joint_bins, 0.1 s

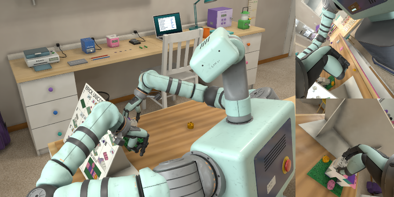R joints 70 42 -36 76 110 -88 -8, 618 -124 124, 1 1 -100, 34 94 2, 28, tips 13 18 105, 20 59 105, 6 59 105. L joints 70 65 -37 131 138 -87 -1, 349 99 211, -1 -3 -100, 26 97 -3, 0, tips 18 -37 67, 15 -40 105, 5 -37 63. Torso joints 173. Base. Camera -204 643 797, 61 -65 -45, -74 -67 -4

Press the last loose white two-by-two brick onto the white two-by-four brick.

128 128 128 128 128 128 128 42 128 128 128 128 128 128 128 128 128 128 128 128 128 128 128 128 0 128 128 128 128 128 128 128 128 128 128 128 128 128
